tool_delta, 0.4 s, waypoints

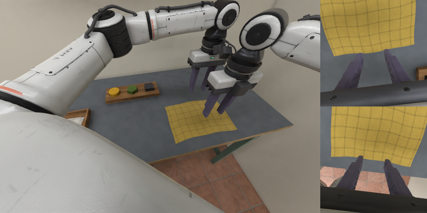R 201 323 248, 1 100 0, 98 -1 22, 50. L 170 322 381, 0 100 0, -98 0 -22, 50. Base. Camera 446, 0 76 65, 100 0 0

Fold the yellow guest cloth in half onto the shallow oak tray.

R498504610500500500499 L502496611 B500500500
